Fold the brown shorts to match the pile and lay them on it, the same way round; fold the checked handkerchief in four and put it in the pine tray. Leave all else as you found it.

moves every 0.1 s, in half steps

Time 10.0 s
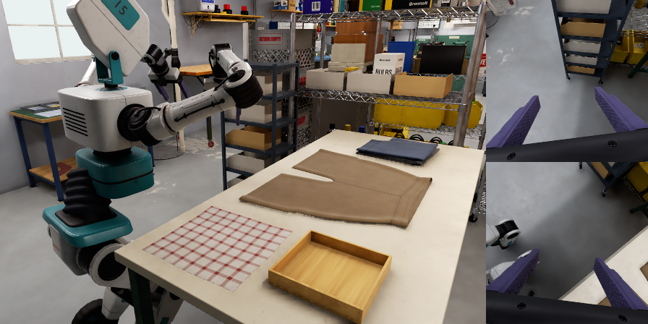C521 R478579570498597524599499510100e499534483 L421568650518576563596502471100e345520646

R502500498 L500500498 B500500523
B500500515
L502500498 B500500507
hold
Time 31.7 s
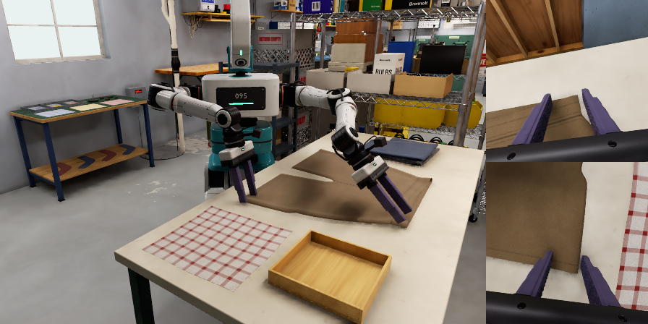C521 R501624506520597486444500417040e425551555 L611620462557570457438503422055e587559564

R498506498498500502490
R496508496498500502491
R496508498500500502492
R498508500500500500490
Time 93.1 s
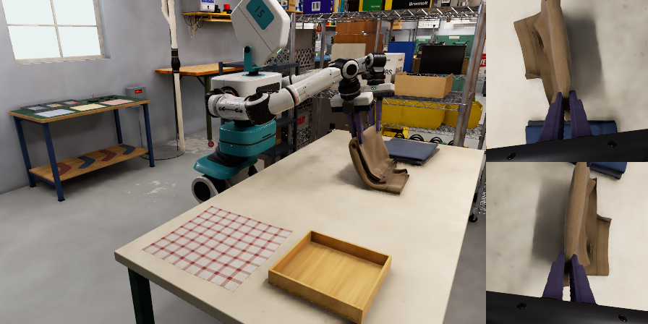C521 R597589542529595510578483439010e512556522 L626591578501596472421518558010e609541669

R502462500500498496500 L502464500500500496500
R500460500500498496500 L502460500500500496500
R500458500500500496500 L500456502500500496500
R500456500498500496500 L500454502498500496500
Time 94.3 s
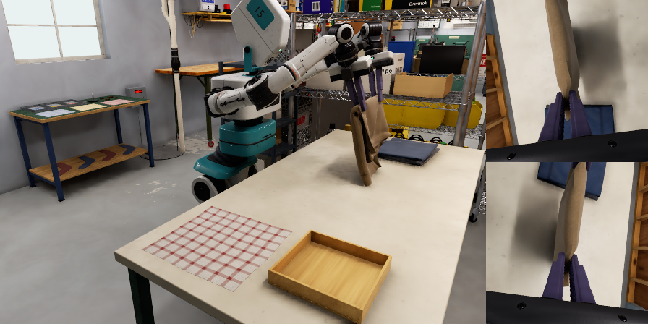C521 R598561544537592510577475441010e513543526 L626562581511595471423527557010e603528668

R497462510498500496500 L493462515
R497464510500500496500 L495462514502498496500
R497466508500500496500 L495466514e486476507
R497468508 L493472515500500496500
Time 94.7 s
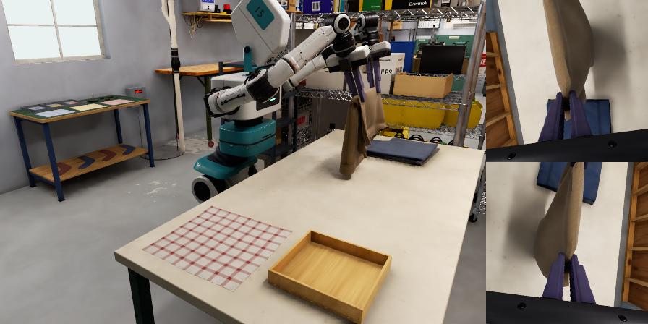C521 R597554546540591509576473441010e513539527 L625555584514595471423528557010e601523670

R497470510500500498500 L495474512
R499476508500500498500 L497478510500500498500
R500486502 L496488504
L498496502
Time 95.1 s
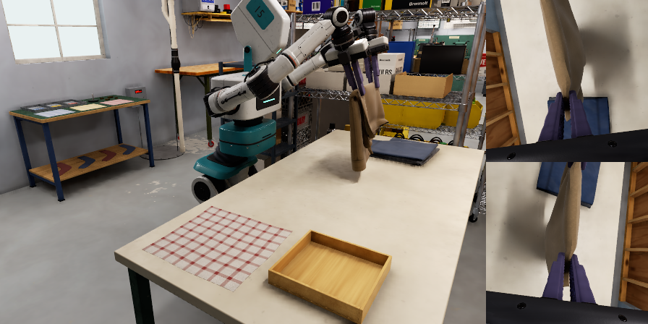C521 R597550548541591509576472441010e514536529 L624551586515595471423530557010e600521671

R500500500
hold
hold
hold
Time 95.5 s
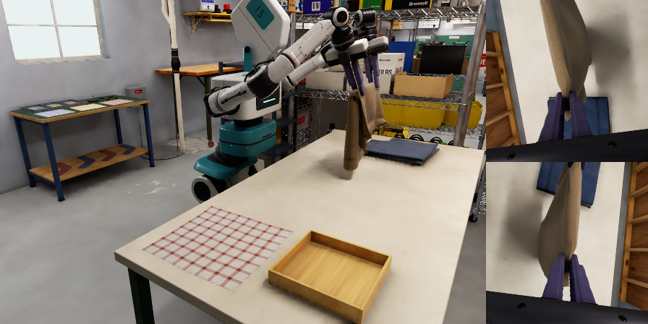C521 R597550548541591509576472441010e514536529 L624551586515595471423530557010e600521671

hold
hold
hold
hold
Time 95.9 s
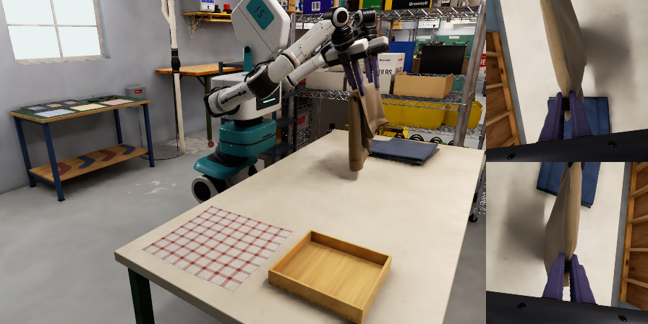C521 R597550548541591509576472441010e514536529 L624551586515595471423530557010e600521671

hold
hold
hold
hold
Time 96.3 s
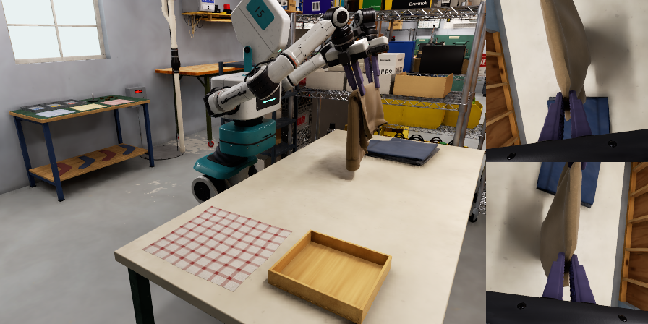C521 R597550548541591509576472441010e514536529 L624551586515595471423530557010e600521671

hold
hold
hold
hold
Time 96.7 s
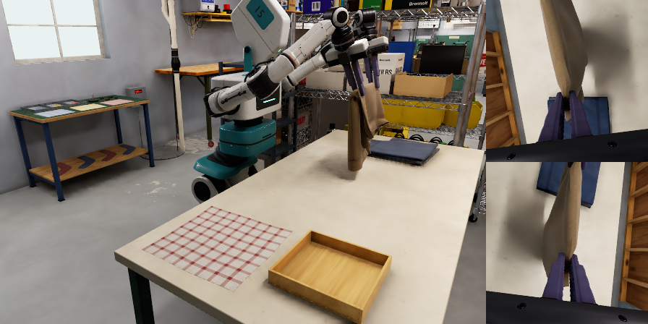C521 R597550548541591509576472441010e514536529 L624551586515595471423530557010e600521671

hold
hold
hold
hold
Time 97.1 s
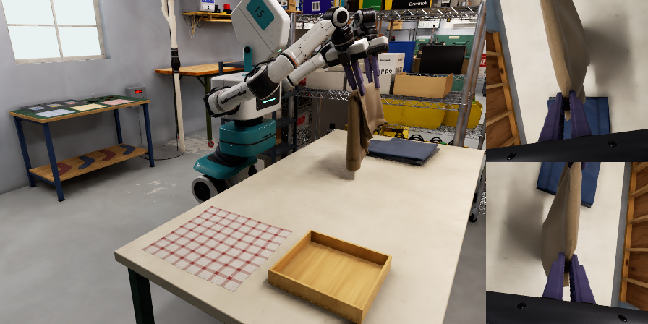C521 R597550548541591509576472441010e514536529 L624551586515595471423530557010e600521671

hold
hold
hold
hold
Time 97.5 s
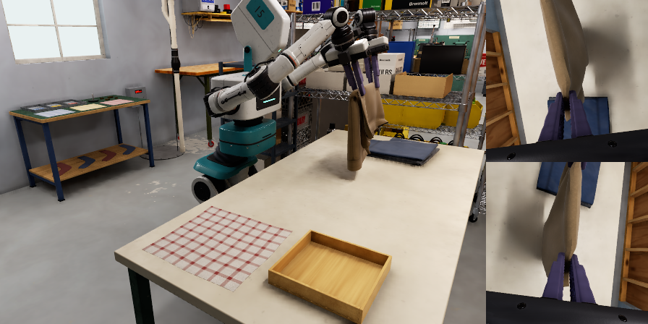C521 R597550548541591509576472441010e514536529 L624551586515595471423530557010e600521671

hold
hold
B500500501
B503500511
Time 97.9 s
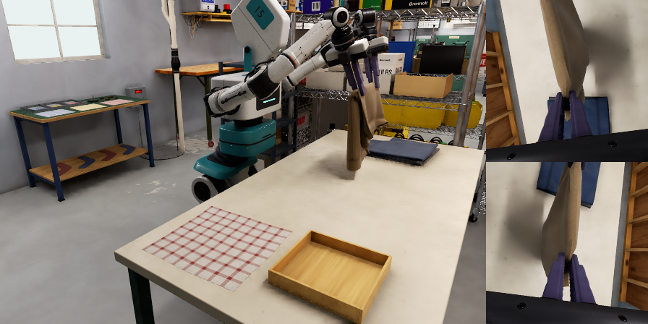C521 R597550548541591509576472442010e514536529 L624551586515595471423530557010e600521671

B508500527
R502500502 B513500544
R504500504500500500500 L504500504 B516501555
B517501559
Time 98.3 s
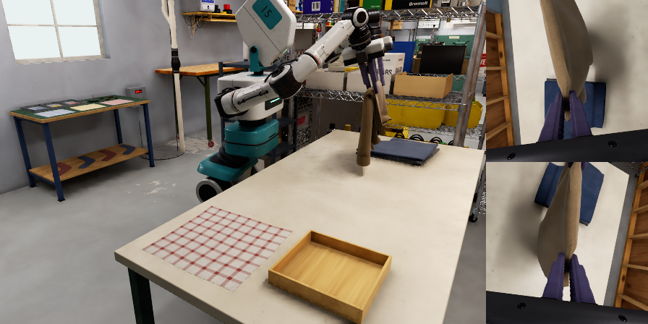C521 R615550561539591515583472453010e532536530 L636551602519595473416530546010e601521681

B515501554
B512501541
R498498498 B506500523
hold
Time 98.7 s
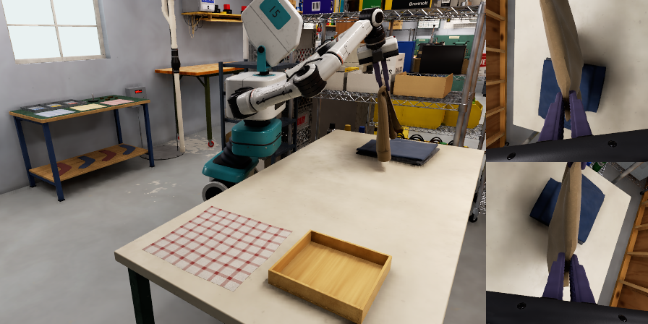C521 R627550572537591518588472462010e551536533 L644551616521595475412529536010e600521692

R496498496 L496498496
hold
hold
hold
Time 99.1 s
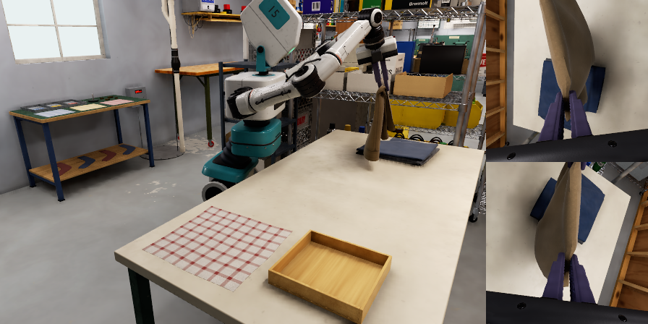C521 R626550571538591519588472461010e551536533 L643551615522595476412530537010e600521692

hold
hold
hold
hold
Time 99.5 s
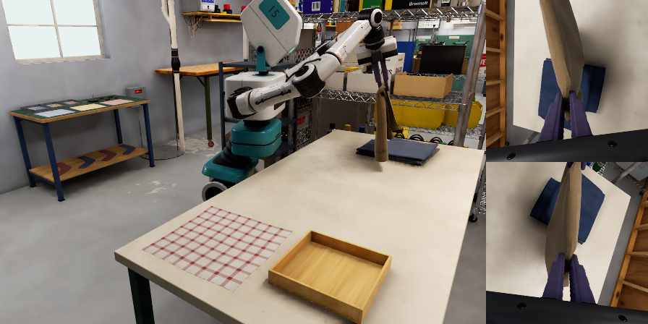C521 R626550571538591519588472461010e551536533 L643551615522595475412530537010e600521692

hold
hold
hold
hold
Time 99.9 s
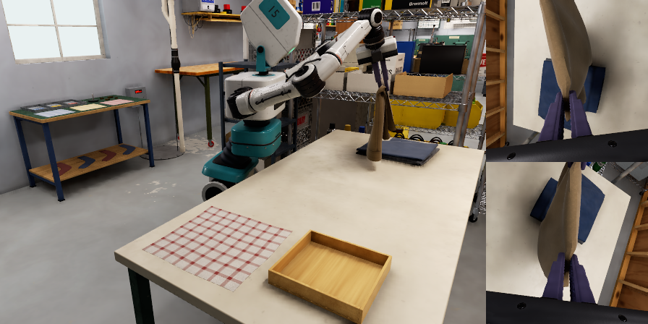C521 R626550571538591519588472461010e551536533 L643551615522595475412530537010e600521692

hold
hold
hold
hold
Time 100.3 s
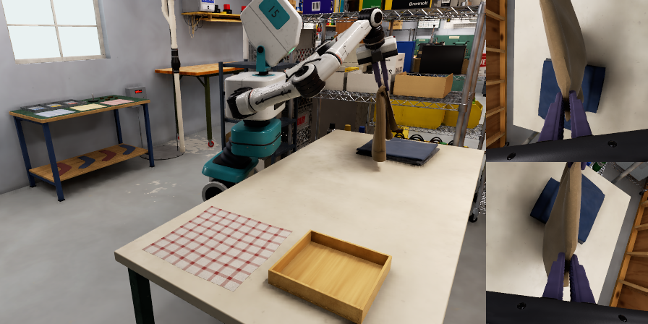C521 R626550571538591519588472461010e551536533 L643551615522595475412530537010e600521692

hold
hold
hold
hold
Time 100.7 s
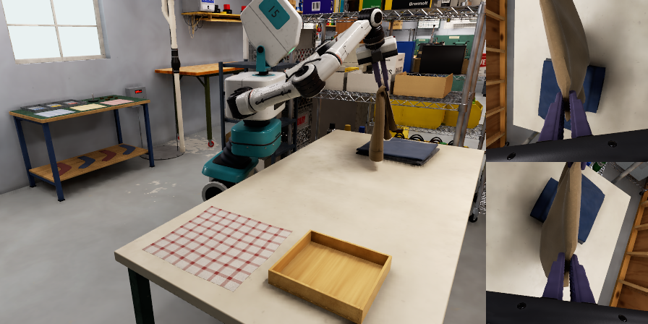C521 R626550571538591519588472461010e551536533 L643551615522595475412530537010e600521692

hold
hold
hold
hold
